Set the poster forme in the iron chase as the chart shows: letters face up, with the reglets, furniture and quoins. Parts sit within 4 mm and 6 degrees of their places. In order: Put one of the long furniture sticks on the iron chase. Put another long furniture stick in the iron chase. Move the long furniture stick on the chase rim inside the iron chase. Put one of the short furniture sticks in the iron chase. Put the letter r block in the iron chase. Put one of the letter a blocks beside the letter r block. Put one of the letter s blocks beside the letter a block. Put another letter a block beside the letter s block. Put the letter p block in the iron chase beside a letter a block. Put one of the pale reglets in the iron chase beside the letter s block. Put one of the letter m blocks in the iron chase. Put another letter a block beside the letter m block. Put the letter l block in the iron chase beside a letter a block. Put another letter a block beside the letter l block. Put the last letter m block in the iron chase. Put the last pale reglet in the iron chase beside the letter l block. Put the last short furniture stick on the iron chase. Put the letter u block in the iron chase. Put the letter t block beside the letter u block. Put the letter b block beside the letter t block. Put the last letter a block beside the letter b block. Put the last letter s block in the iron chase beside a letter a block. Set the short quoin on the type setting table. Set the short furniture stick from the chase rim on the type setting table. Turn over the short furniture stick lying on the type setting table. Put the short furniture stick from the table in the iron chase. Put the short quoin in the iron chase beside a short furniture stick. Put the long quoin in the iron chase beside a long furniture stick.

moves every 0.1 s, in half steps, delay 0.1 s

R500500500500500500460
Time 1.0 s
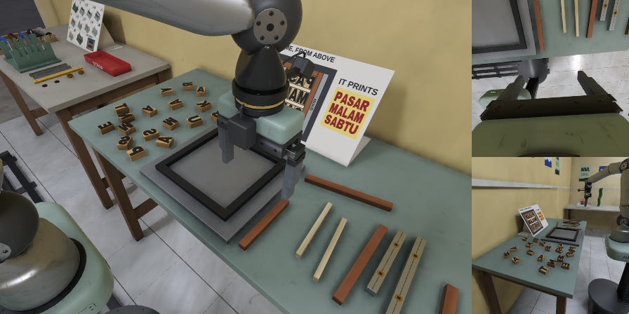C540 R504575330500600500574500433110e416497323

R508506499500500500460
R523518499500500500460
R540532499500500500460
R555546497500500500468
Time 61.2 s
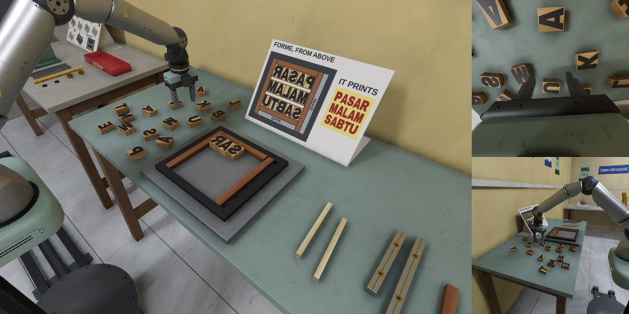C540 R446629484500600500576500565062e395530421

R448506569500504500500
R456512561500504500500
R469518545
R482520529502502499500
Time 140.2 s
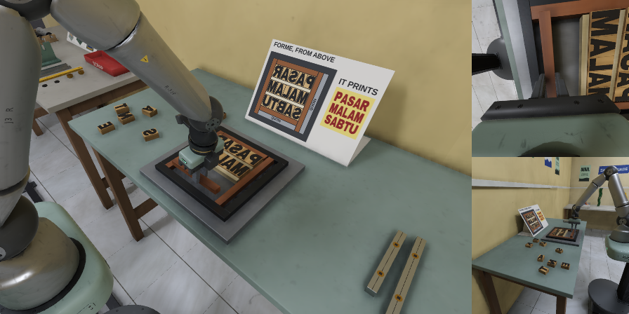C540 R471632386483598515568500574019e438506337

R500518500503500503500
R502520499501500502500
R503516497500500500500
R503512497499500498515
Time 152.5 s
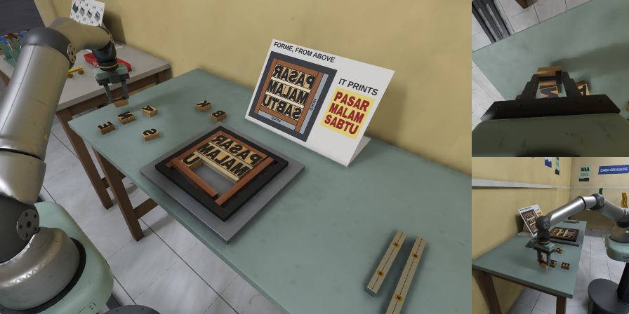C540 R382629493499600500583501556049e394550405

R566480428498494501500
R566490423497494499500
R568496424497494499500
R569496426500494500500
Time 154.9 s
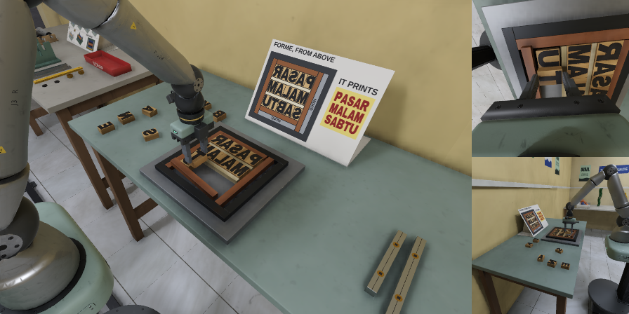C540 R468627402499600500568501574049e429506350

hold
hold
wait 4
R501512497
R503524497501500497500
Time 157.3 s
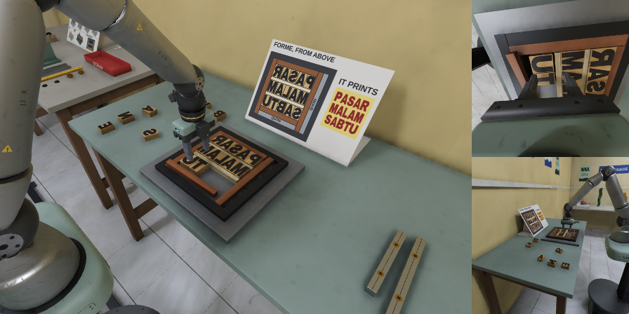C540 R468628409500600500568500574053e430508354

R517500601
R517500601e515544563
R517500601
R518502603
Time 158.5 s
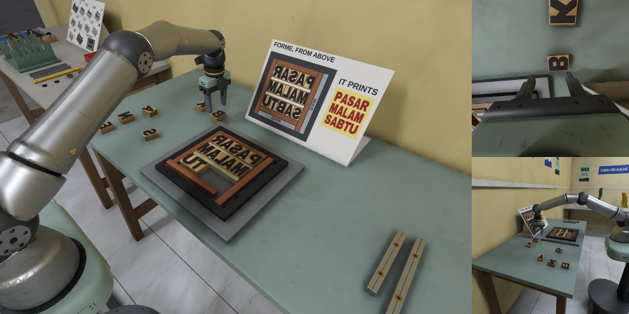C540 R479629475499600499568501574062e441553396

R504514516
hold
R500498500
hold
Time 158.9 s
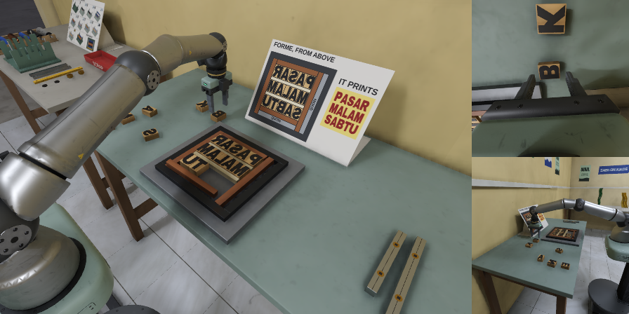C540 R480633480500600499568501574062e441562399

R500502500
R497516499
R497530499
R497532499
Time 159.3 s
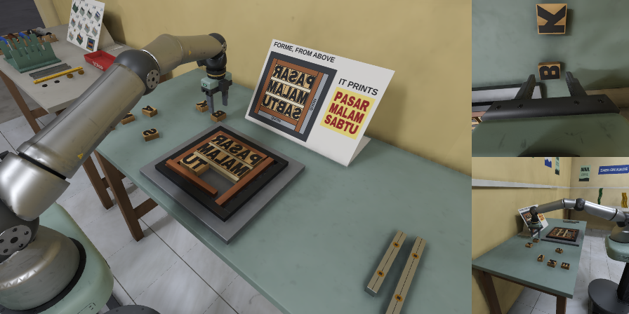C540 R479634480500600500568500574062e441561399

R497524499
R499514498
R500506500
hold
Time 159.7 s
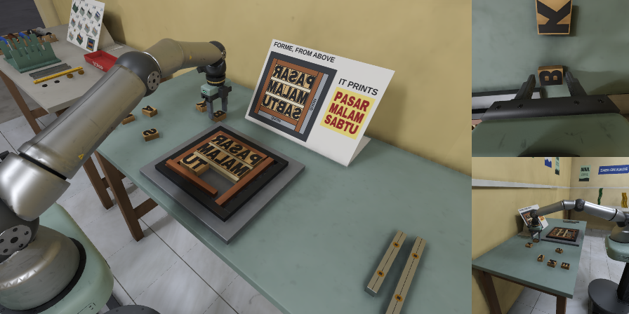C540 R479639479500600500568500574062e441563399

R500500500500500500476
hold
hold
hold
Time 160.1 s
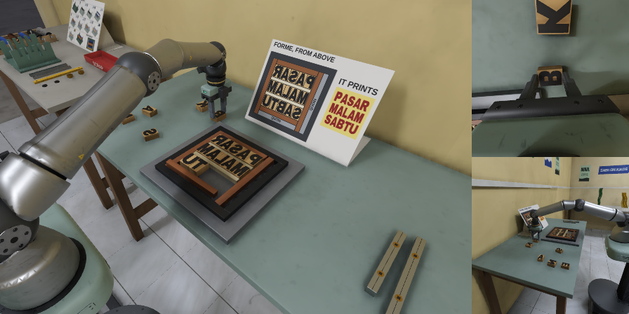C540 R479640479500600500568500574049e441563399

R500496500
R500480500
R501460497
R501448487
R499444472
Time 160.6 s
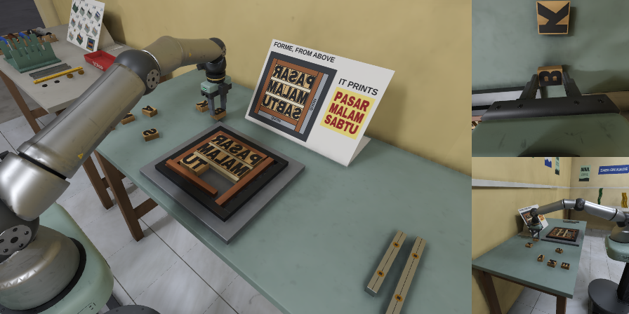C540 R479635479500600500568500574049e441561399

R498452442
R496464415
R494480401
R495492398
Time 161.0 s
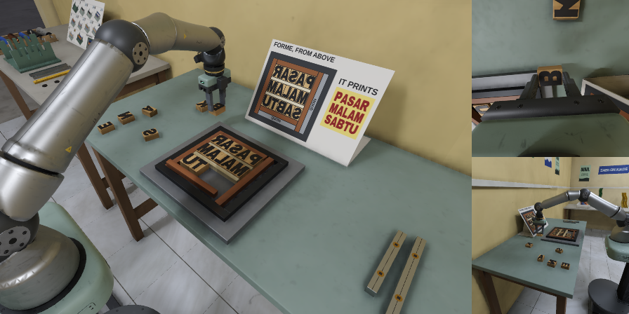C540 R479625467500600500568500574049e440541389

R494498396
R493500397
R493500399
R493500399
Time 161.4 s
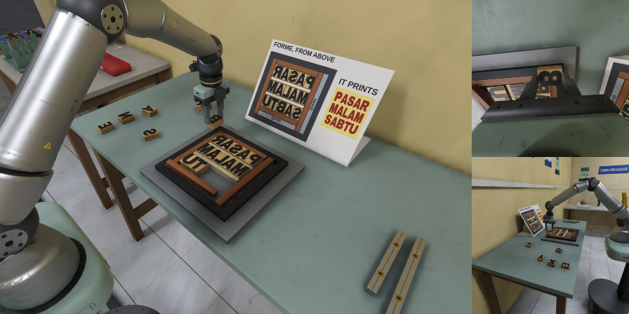C540 R478624444500600500568500573049e438524374

R491498400
R491498400
R495500398
R495500398
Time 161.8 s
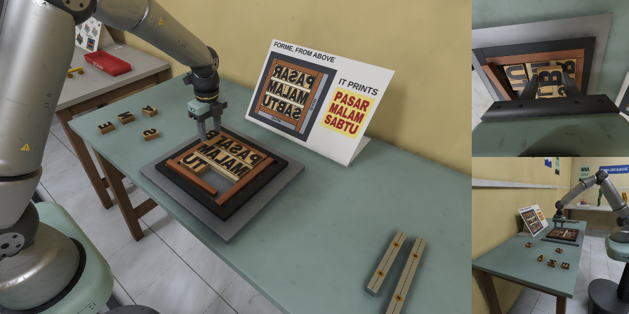C540 R476624421500600500568500574049e435513360

R494502407
R493506421
R495512441
R497516460
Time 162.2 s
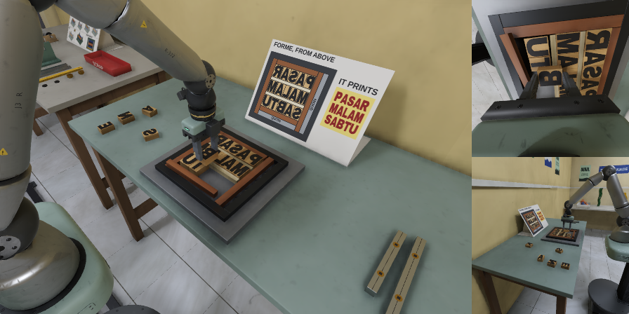C540 R475625401500600500568500574049e431506348

R499512481
hold
hold
R501516502
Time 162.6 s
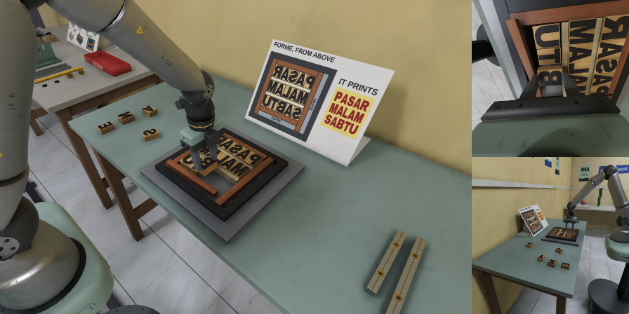C540 R475627395500600500568500574049e431505347

R499532503
R497536503e512512523
R495530504
R497518503
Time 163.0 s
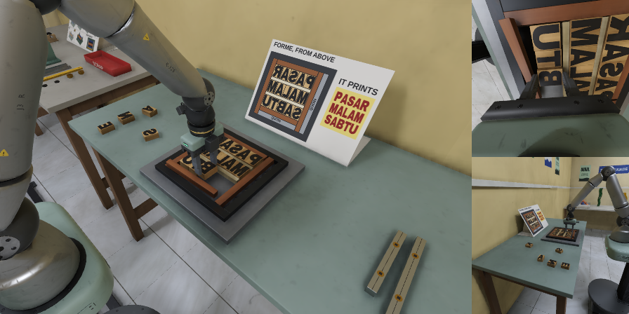C540 R475632396500600500568501574049e433507350

R498506501500500500514
R498502501500500500504
hold
hold
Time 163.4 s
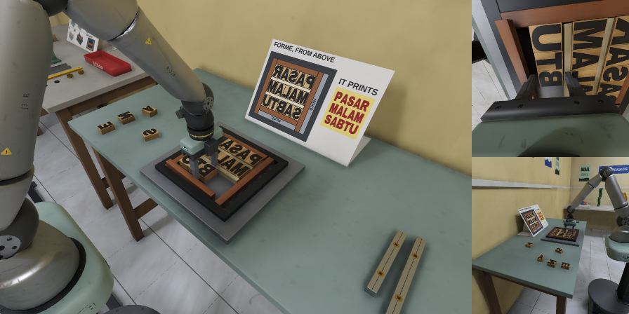C540 R474635396500600499568500574053e434508351

R502494499
R502478499
R497462503500502500500
R484470524500510500500
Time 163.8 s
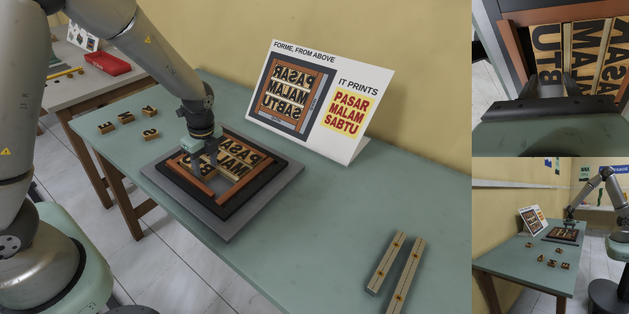C540 R474633396500600499568501574053e433507350

R469486545500520500500
R457496563500528500500
R450498572500532500509
R447500576500534500500
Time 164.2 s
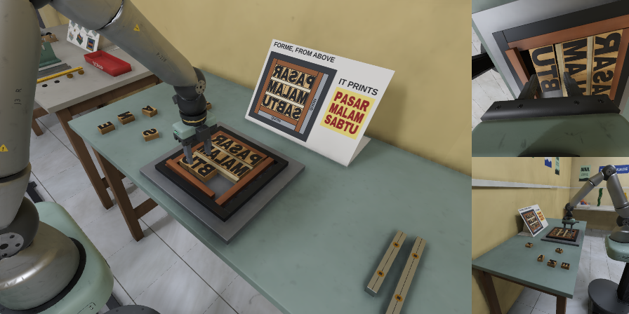C540 R468628405500600500577500563053e428507353

R447500576500534500500
R447500578501534502500
R448500580501534502500
R448500580500534500500
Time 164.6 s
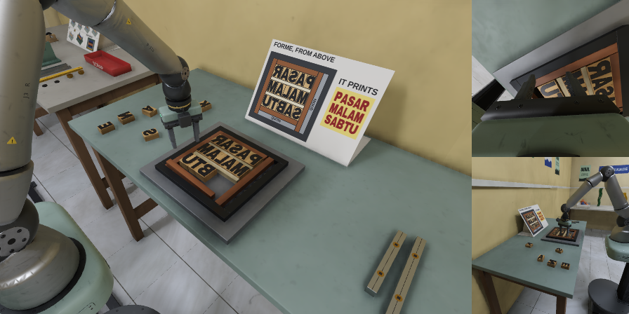C540 R456628422500600500591501541062e424510362

R446500580500534500500
R446500580500534500500
R448500580502534499500
R447500578502534499500
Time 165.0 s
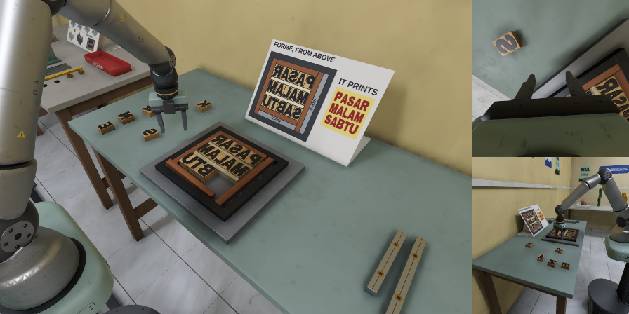C540 R444628440499600499599501515062e418515373

R447500578500534500500
R446500578500534500500
R445500577502534499500
R445500577503534501500
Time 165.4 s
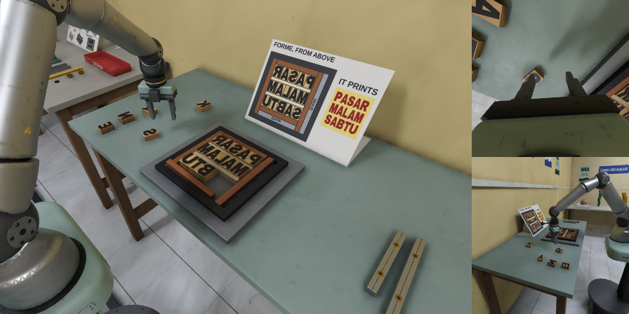C540 R431628458500600499599500488062e412522384

R447500578501534502500
R449502577500534500500
R447504576500532500500
R452508572500530500500
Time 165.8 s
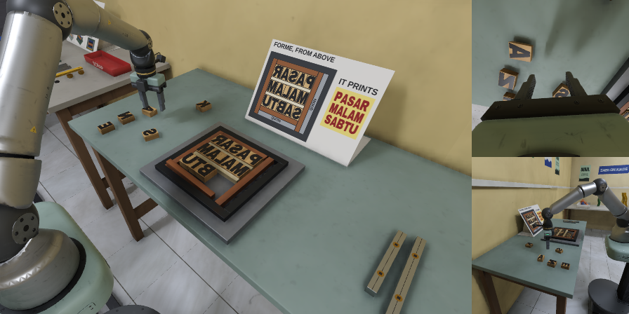C540 R419628475499600500593501462062e405532394

R459512564502528499500
R470518547502522499500
R481522527500514500500
R493514514
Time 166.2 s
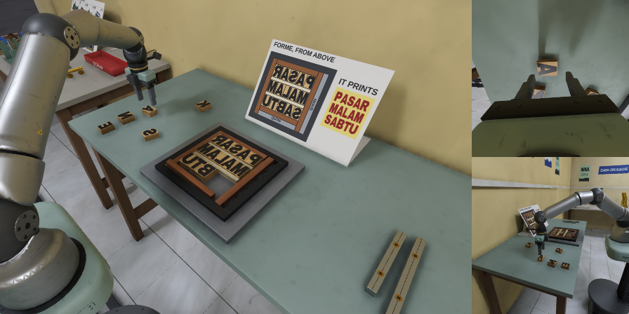C540 R410631488500600500583500444062e400545403

R498504505503502501500
hold
R502500499500500500500
hold
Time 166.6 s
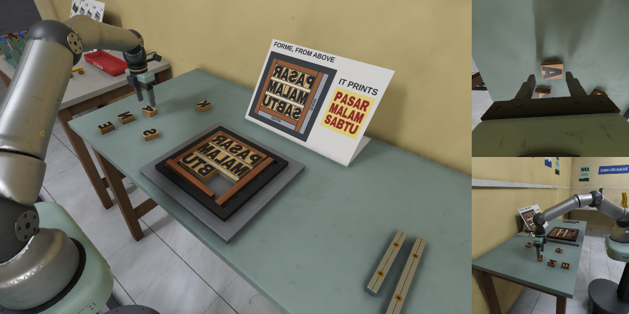C540 R409633490499600501581501441062e399548404

hold
R503516497
R504530494
R505532496
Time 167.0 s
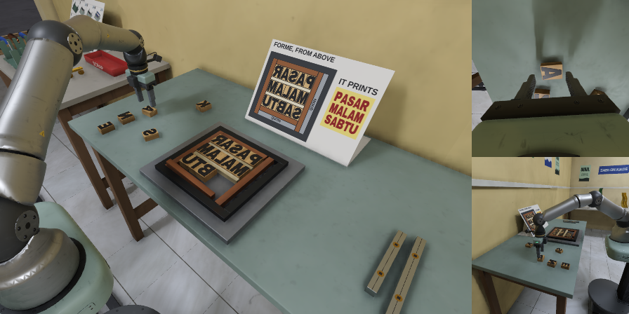C540 R409634490499600500581501441062e399548404

R502524499
R500514500
R500506500
hold
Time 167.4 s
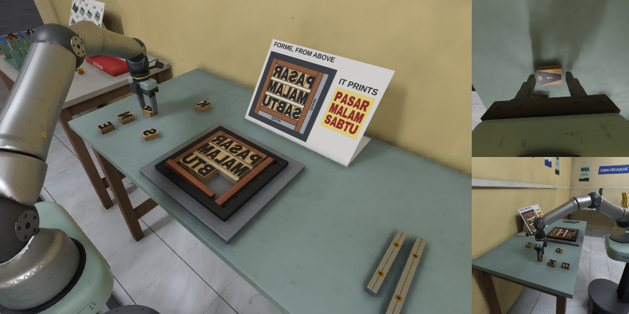C540 R409639489499600500581501441062e400550405

R501500502500500500476
hold
R500500500
hold
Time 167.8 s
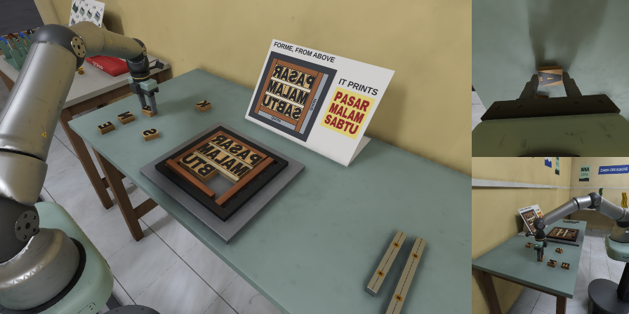C540 R410640490499600500581501441049e400550405

R500496500
R500480500
R501462497
R506448489500494500500e496470484
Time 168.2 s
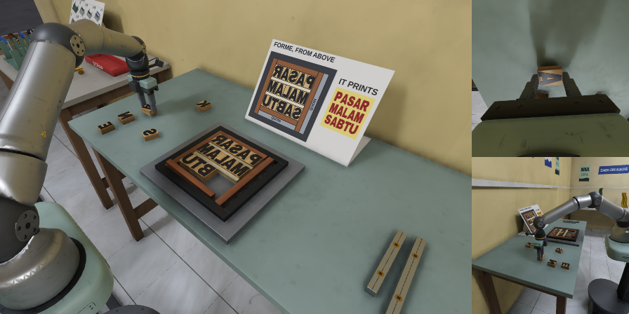C540 R410636490499600500581501441049e400549405

R517444478500486500500
R534452451500476500500
R550464426500470500500
R554478415500466500500
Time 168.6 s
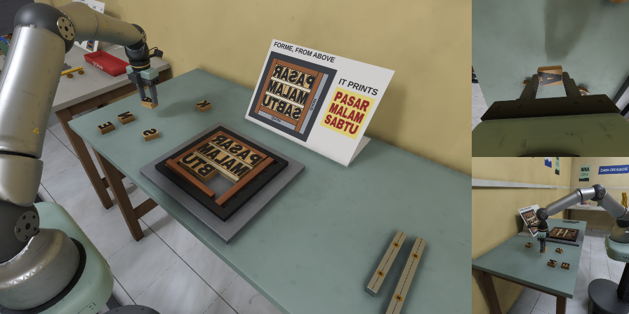C540 R416626481499600501588501453049e401539399

R558492414498464501500
R562500414498464501500
R563500416500466500500
R562498414499466498500
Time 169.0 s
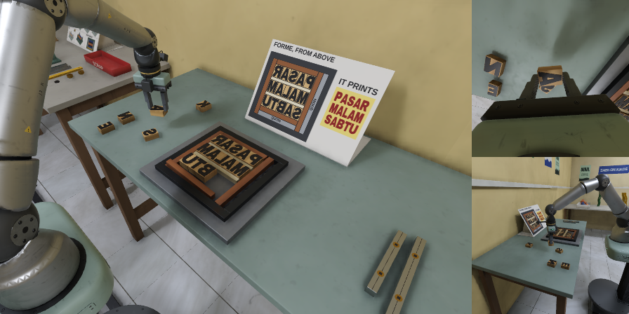C540 R429624462499600501598501479049e408524386

R561498412497466499500
R561498410498464501500
R559500411500464500500
R560498415500466500500
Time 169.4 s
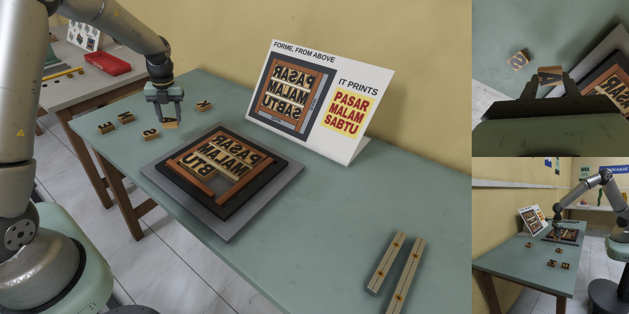C540 R443624443499600500600501506049e416515374

R561496417500466500500
R561498412500466500500
R559500411500464500500
R561502412497464499500
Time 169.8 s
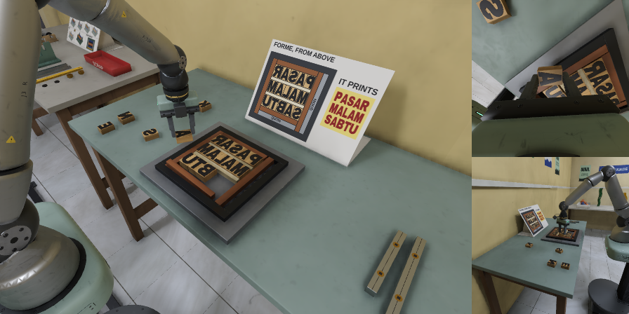C540 R457623423499600501595501533049e422509362

R561502412497466499500
R561500412500466500500
R560500415500466500500
R556504421500468500500
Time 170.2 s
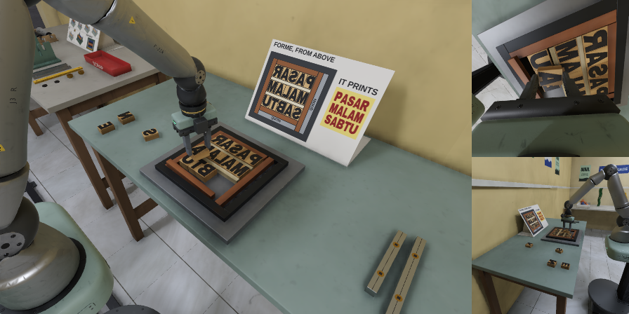C540 R471624404499600500582501557049e427506352

R549508430500470500500e514496477
R537514448500478500500
R523518467499484498500
R513512484
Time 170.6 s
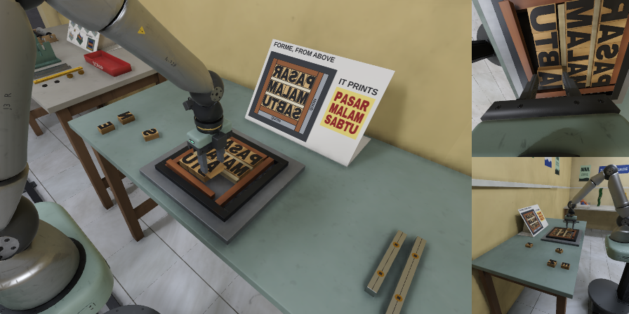C540 R481626390499600500569501572049e431505346

hold
hold
R500500500
R500502500
R500516500500498500500
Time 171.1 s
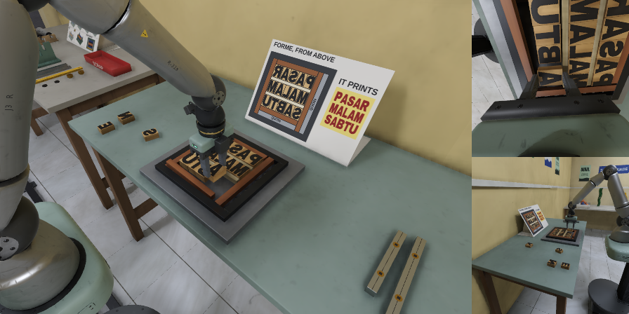C540 R482627389500600500568500574049e432506346

R501528502
R497534503
R496530506
R497516503
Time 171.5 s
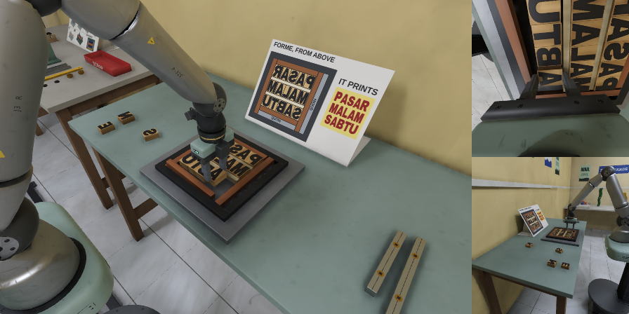C540 R481632389500600500567500574049e435508348

R498504501500500500515
R500500500500500500504
hold
hold
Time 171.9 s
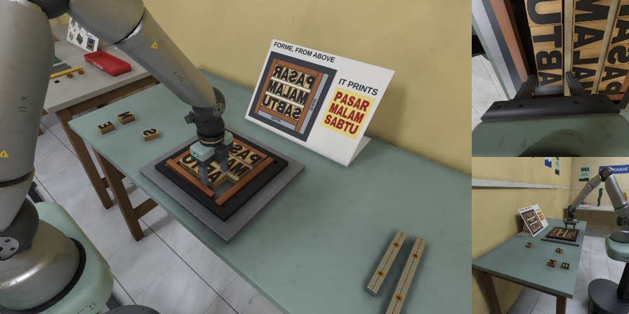C540 R481634390500600500567500574061e436508349

R498496501
R497478499
R494464502
R480470519500504500500
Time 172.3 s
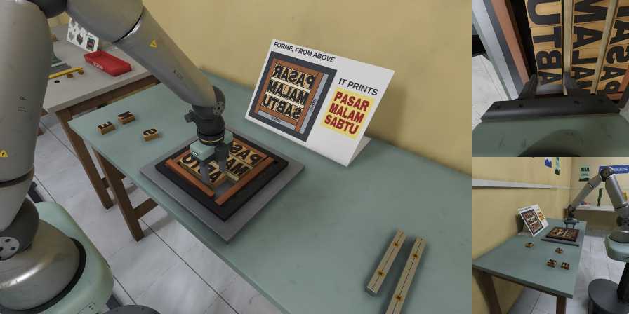C540 R481632390500600500567500574053e435508348

R460484540500506500500
R444494558500508500500
R434498566498510501509
R431500569498510501500
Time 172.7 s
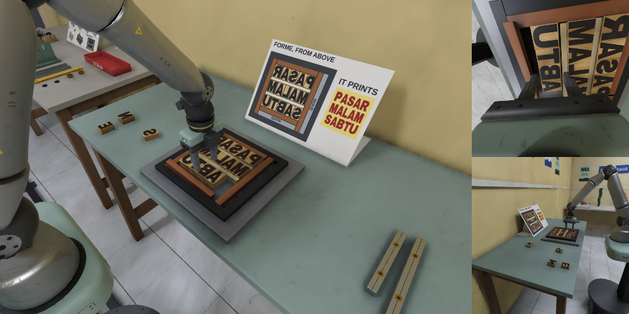C540 R473628398500600500570500571053e429506350

R432500571500510500500
R432502571502510499500
R432504571501510502500
R432500571501510502500
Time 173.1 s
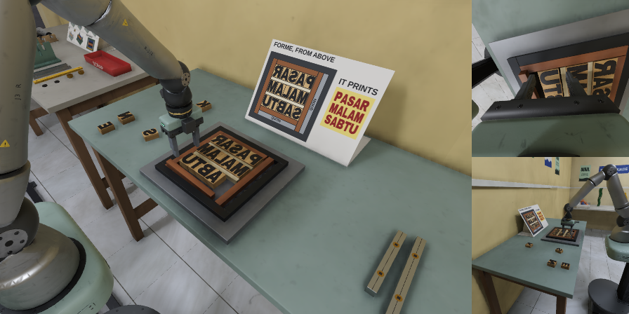C540 R457628413500600499576500565062e424507357

R431498569500510500500
R431498569500510500500
R434500570502510499500
R432502571500510500500
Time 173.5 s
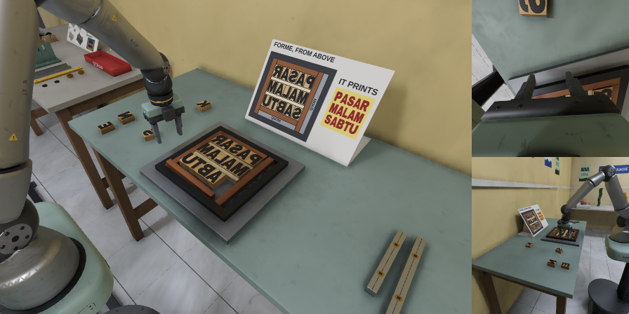C540 R441628429500600499581501559062e419510365

R432504571501510502500
R436510565501508502500
R443514556502508499500
R458520539502506499500
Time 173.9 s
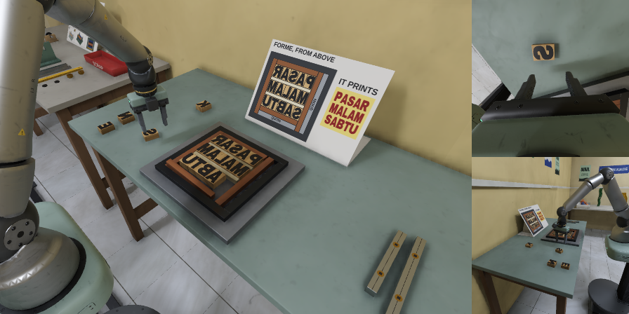C540 R426629444499600499585501553062e414515374

R477522522500504500500
R491514510
hold
R500500500
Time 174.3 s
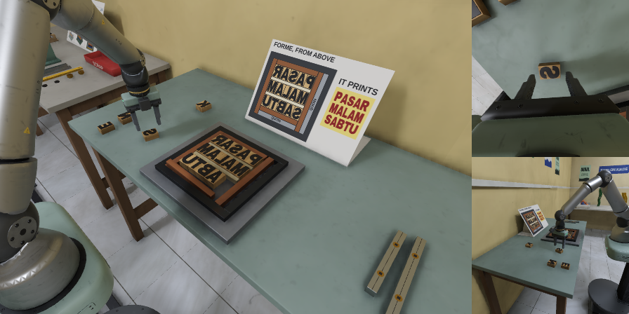C540 R420633450500600499587501550062e411518380

hold
R500502500
R497514499500502500500e494504507
R497528499e493510514
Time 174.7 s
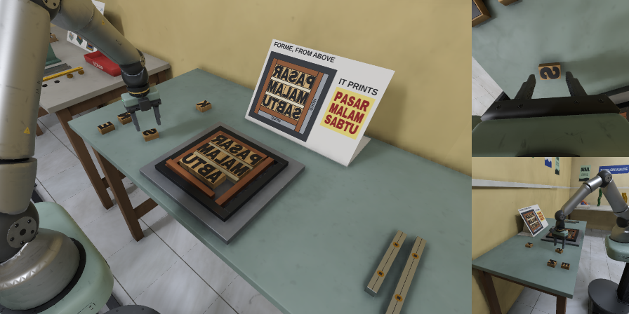C540 R420634450500600500587500550062e411518380

R498530501500502500500
R500522500
R500512500
R500504500500500500476
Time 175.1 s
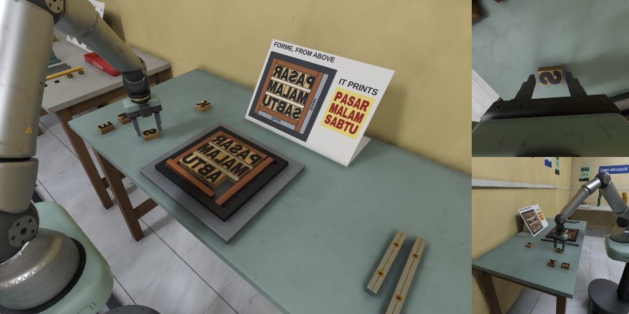C540 R419639450500600500588501548062e410521383

hold
hold
hold
R500496500
R500480500
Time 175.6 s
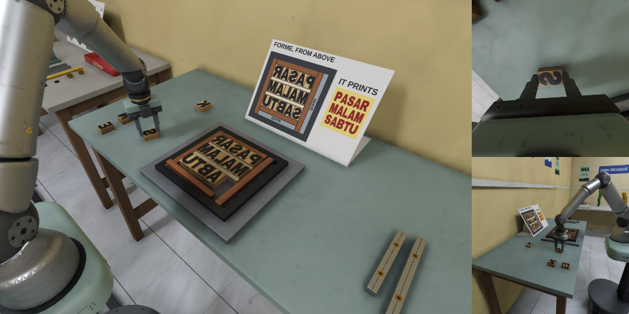C540 R420639450500600500588501548049e410521383

R501462497500502500500
R507452491500512500500
R515450483500528500500
R532456467500546500500
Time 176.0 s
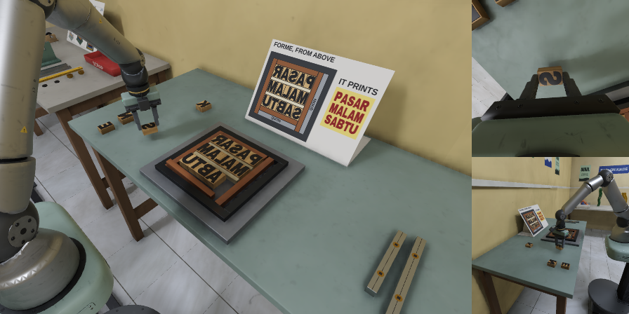C540 R421631449500600500591500542049e410517379

R548466452500560500500
R557480444500568500500
R559492443498568501500
R559498443498568501500
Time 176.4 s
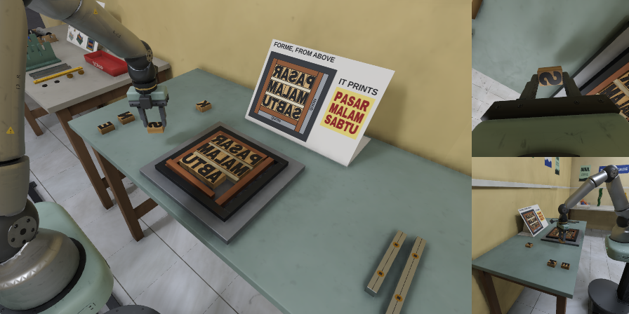C540 R431624438500600500600500496049e409511371

R556500442500566500500
R556500441500566500500
R557500440500568500500
R558498442500568500500
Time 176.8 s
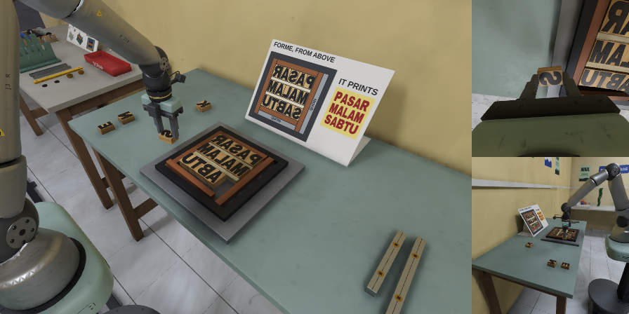C540 R444624425499600501584501446049e411508365

R561498443500566500500
R563500442498566501500
R563500442498566501500
R560500441500568500500
